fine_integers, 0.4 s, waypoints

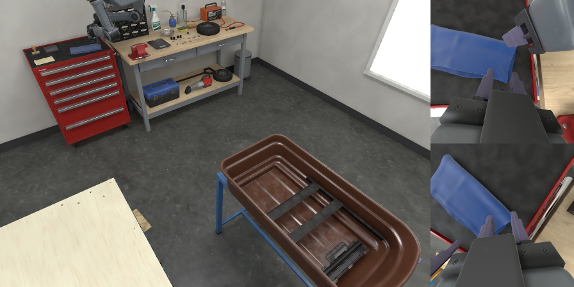R 541 -30 1047, 41 14 -90, 34 -94 0, 36. L 460 38 1047, 57 -33 -75, -51 -86 0, 36. Base. Camera -1779 1496 2049, 40 -62 -68, -84 -55 0
54086,-3009,104737,-29476,-5113,-6824,3602,46042,3834,104743,26819,-7375,10065,3580,0,0,0

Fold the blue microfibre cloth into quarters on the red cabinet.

55383,-2628,98561,-29431,-5071,-6748,3602,46977,2895,98706,26792,-7385,10072,3580,4,5,0
